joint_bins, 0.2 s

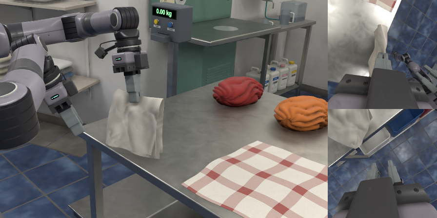R joints 94 5 -84 111 -109 93 -95, 368 52 1004, 39 14 -91, 34 -94 1, 30. L joints 93 43 -79 95 96 -86 22, 499 179 1032, 15 -26 -95, -52 -84 14, 3. Torso joints 367. Camera 589 -759 1403, -1 92 -39, 100 2 2

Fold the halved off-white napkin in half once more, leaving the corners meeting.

128 128 128 128 128 128 128 82 128 128 128 128 128 128 128 0 128
